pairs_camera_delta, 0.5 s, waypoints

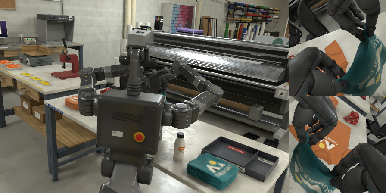R 117 -35 1712, -11 96 27, -64 -27 72, 2, tips 14 35 125, 21 51 126, 5 53 126, -13 47 122, -27 49 110. L 8 -17 1698, 0 96 29, -33 27 -90, 2, tips 18 -35 125, 24 -51 126, 3 -54 125, -13 -48 122, -28 -49 109. Base. Camera 778, 6 -95 -31

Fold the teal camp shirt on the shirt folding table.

R: position x=-4 y=-3 z=-17 rotation rx=-0.8 ry=+11.8 rz=+4.0 grip=-2 thumb thumb_x=+5 thumb_y=+33 thumb_z=-14 index index_x=-2 index_y=-18 index_z=-8 middle middle_x=+0 middle_y=-9 middle_z=-5 ring ring_x=+0 ring_y=+1 ring_z=+0 little little_x=+0 little_y=+0 little_z=+0 | L: position x=-12 y=-14 z=+4 rotation rx=-0.6 ry=+12.2 rz=+3.5 grip=-2 thumb thumb_x=+1 thumb_y=-31 thumb_z=-14 index index_x=-5 index_y=+17 index_z=-8 middle middle_x=+1 middle_y=+7 middle_z=-3 ring ring_x=+0 ring_y=+1 ring_z=+0 little little_x=+0 little_y=+0 little_z=+0 | base forward=+0 left=+0 turn_left=+0.0
